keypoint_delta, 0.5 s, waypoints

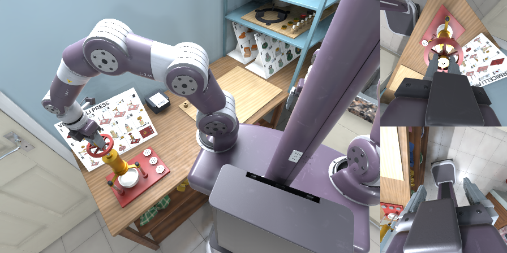R 373 636 537, 0 100 0, 90 0 -43, 94. L -414 585 402, 1 100 1, -92 1 38, 28. Base. Camera 948, -9 79 60, 99 12 0

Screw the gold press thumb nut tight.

R500500500 L500500500539500516462500482
